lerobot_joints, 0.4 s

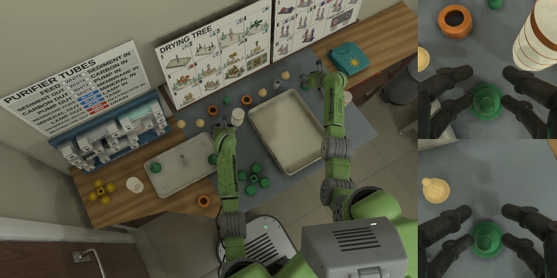R joints 36 31 40 22 34 -71 85, 678 -566 58, 55 -14 -82, -25 -97 0, 30, tips 18 -23 147, 18 23 146, -18 23 147, -18 -23 147. L joints -24 -2 69 31 25 -75 105, 637 -66 57, 49 -28 -82, -49 -87 0, 30, tips 18 23 147, 18 -23 146, -18 -23 147, -18 23 147. Torso joints 729. Base. Camera 213 228 1397, 29 -15 -95, -47 -88 -1
{"right_j1.pos": 36.0, "right_j2.pos": 31.0, "right_j3.pos": 39.7, "right_j4.pos": 22.2, "right_j5.pos": 33.6, "right_j6.pos": -71.2, "right_j7.pos": 85.0, "right_grip.pos": 24, "right_thumb_x.pos": 18.4, "right_thumb_y.pos": -23.1, "right_thumb_z.pos": 146.7, "right_index_x.pos": 18.4, "right_index_y.pos": 22.7, "right_index_z.pos": 146.5, "right_middle_x.pos": -18.4, "right_middle_y.pos": 23.2, "right_middle_z.pos": 146.8, "right_ring_x.pos": -18.4, "right_ring_y.pos": -23.2, "right_ring_z.pos": 146.8, "left_j1.pos": -23.9, "left_j2.pos": -2.1, "left_j3.pos": 69.2, "left_j4.pos": 31.4, "left_j5.pos": 24.9, "left_j6.pos": -75.2, "left_j7.pos": 104.8, "left_grip.pos": 23, "left_thumb_x.pos": 18.4, "left_thumb_y.pos": 22.8, "left_thumb_z.pos": 146.5, "left_index_x.pos": 18.4, "left_index_y.pos": -22.8, "left_index_z.pos": 146.4, "left_middle_x.pos": -18.4, "left_middle_y.pos": -23.5, "left_middle_z.pos": 146.6, "left_ring_x.pos": -18.4, "left_ring_y.pos": 23.3, "left_ring_z.pos": 146.8, "t1.pos": 729.2, "forward.pos": 0.0, "left.pos": 0.0, "turn_left.pos": 0.0}

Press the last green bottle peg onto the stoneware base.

{"right_j1.pos": 36.0, "right_j2.pos": 31.0, "right_j3.pos": 39.0, "right_j4.pos": 22.1, "right_j5.pos": 33.4, "right_j6.pos": -70.4, "right_j7.pos": 84.4, "right_grip.pos": 24, "right_thumb_x.pos": 18.4, "right_thumb_y.pos": -23.2, "right_thumb_z.pos": 146.7, "right_index_x.pos": 18.4, "right_index_y.pos": 23.4, "right_index_z.pos": 146.3, "right_middle_x.pos": -18.4, "right_middle_y.pos": 23.6, "right_middle_z.pos": 146.6, "right_ring_x.pos": -18.4, "right_ring_y.pos": -23.1, "right_ring_z.pos": 146.8, "left_j1.pos": -23.9, "left_j2.pos": -2.1, "left_j3.pos": 68.6, "left_j4.pos": 31.4, "left_j5.pos": 24.5, "left_j6.pos": -74.1, "left_j7.pos": 104.4, "left_grip.pos": 24, "left_thumb_x.pos": 18.4, "left_thumb_y.pos": 22.9, "left_thumb_z.pos": 146.5, "left_index_x.pos": 18.4, "left_index_y.pos": -23.0, "left_index_z.pos": 146.1, "left_middle_x.pos": -18.4, "left_middle_y.pos": -23.2, "left_middle_z.pos": 146.5, "left_ring_x.pos": -18.4, "left_ring_y.pos": 23.5, "left_ring_z.pos": 147.0, "t1.pos": 729.1, "forward.pos": -0.1, "left.pos": 0.1, "turn_left.pos": 0.0}
